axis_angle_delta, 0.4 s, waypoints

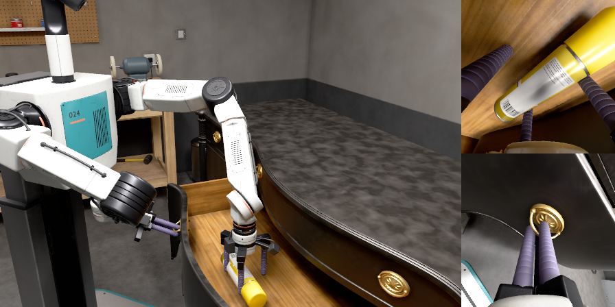R 346 115 756, 80 44 -42, 36 21 91, 10. L 637 9 731, 0 0 -100, 26 -97 0, 111. Camera 990 -898 1476, -37 86 -35, 92 40 0

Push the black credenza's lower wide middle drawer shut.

right position: 0.2 0.1 -0.2; rotation: 0.22 -0.03 -0.98 0.5; gripper: 0.0
left position: -0.3 -0.5 7.8; rotation: -0.80 -0.57 0.20 0.4
